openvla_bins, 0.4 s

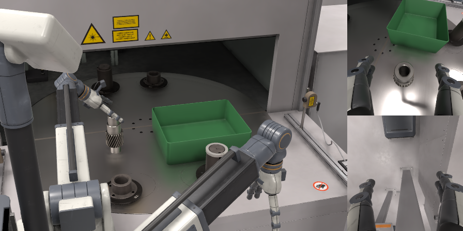R 247 262 1273, -1 87 50, -25 -48 84, 126, tips 0 -75 146, 12 74 147, -12 74 147. L -240 -16 1877, 64 44 63, 45 45 -77, 126, tips 0 75 146, 12 -73 147, -12 -74 147. Camera 1113, 1 -87 -50

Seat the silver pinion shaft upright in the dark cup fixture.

128 128 128 128 128 128 255 128 128 128 128 128 128 128 128 128 130 133 131 149 135 89 255 128 128 128 128 128 128 128 128 128
